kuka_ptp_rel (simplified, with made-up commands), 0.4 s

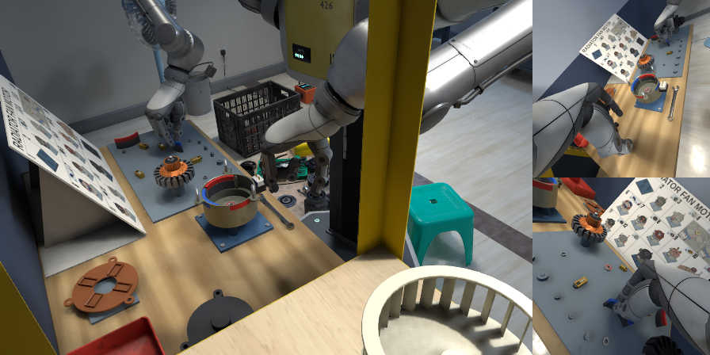R joints 112 62 -121 137 -136 55 -69, 474 -183 32, 0 1 -100, 99 11 0, 0, tips 17 42 134, 18 57 136, 7 48 69, -11 45 61. L joints 111 93 -123 105 -43 40 131, 550 321 166, 0 0 -100, -58 82 0, 31, tips 13 -18 134, 16 -83 135, 7 -47 80, -11 -44 71. Torso joints 657. Base. Camera 930 704 553, -53 -63 -56, -72 69 -8

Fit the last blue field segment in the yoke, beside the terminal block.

R: PTP_REL {A1 2.73, A2 1.38, A3 -0.32, A4 0.34, A5 2.94, A6 -0.98, A7 -1.98}
R: GRIP(0.2)
R: SET_ring({ring_x 0.0, ring_y 1.9, ring_z -0.7})
L: PTP_REL {A1 0.05, A2 0.06, A3 -0.01, A4 0.08, A5 -0.07, A6 0.00, A7 0.06}
L: GRIP(30.6)
